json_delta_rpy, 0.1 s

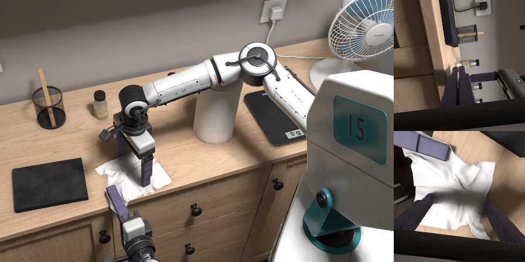R 561 -197 853, 1 0 -100, 85 -52 1, 110. L 571 -96 860, 76 -65 -5, 4 -3 100, 2. Camera 176 516 1962, 19 -62 -76, -92 -39 9

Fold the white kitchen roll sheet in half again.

{"right": {"position": {"x": 1.3, "y": -0.8, "z": 0.1}, "grip": 0.97}, "left": {"position": {"x": 2.1, "y": -2.1, "z": 0.6}, "grip": 0.00}}
